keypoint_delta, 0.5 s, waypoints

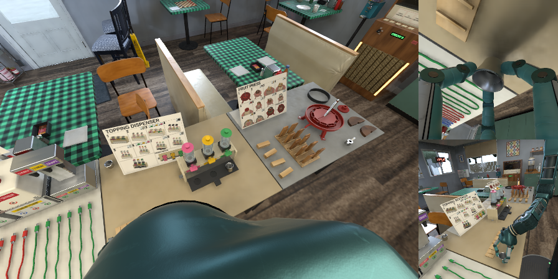R -422 874 -11, -37 93 1, 40 17 -90, 41, tips 0 -28 152, 26 15 152, -25 14 152. Base. Head -25 55. Camera 923, 0 82 57, 100 0 0

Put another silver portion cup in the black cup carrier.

R540466547519506499493498520t500508497i490494496m511494496 B500500500
